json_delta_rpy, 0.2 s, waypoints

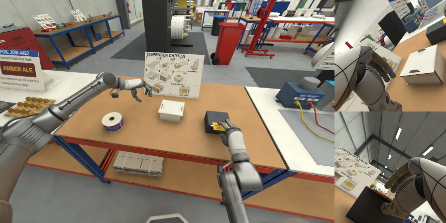R 496 -312 942, 90 -4 -44, 44 -2 90, 31, tips 15 26 134, 26 74 136, 7 74 135, -11 43 71. L 736 60 987, 14 -40 -91, -31 85 -42, 51, tips 11 -5 133, 25 -72 135, 6 -72 136, -10 -56 129. Base. Camera 137 -7 1427, 72 -7 -69, -9 -100 0

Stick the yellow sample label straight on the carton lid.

{"right": {"position": {"x": -1.4, "y": -1.5, "z": 0.5}, "rotation": {"roll": -0.1, "pitch": -0.5, "yaw": -0.5}, "grip": 0.29, "thumb": {"thumb_x": 0.2, "thumb_y": 0.7, "thumb_z": 0.0}, "index": {"index_x": -0.2, "index_y": 0.1, "index_z": 0.2}, "middle": {"middle_x": -0.2, "middle_y": -0.3, "middle_z": 0.1}, "ring": {"ring_x": 0.0, "ring_y": 0.0, "ring_z": -0.1}}, "left": {"position": {"x": -0.3, "y": 0.0, "z": 0.4}, "thumb": {"thumb_x": 1.8, "thumb_y": 0.0, "thumb_z": 0.2}, "index": {"index_x": -0.6, "index_y": -0.1, "index_z": -0.1}, "middle": {"middle_x": 0.0, "middle_y": 0.1, "middle_z": 0.0}, "ring": {"ring_x": 0.0, "ring_y": -0.3, "ring_z": 0.4}}, "base": {"forward": 0.1, "left": 0.0, "turn_left": 0.0}}
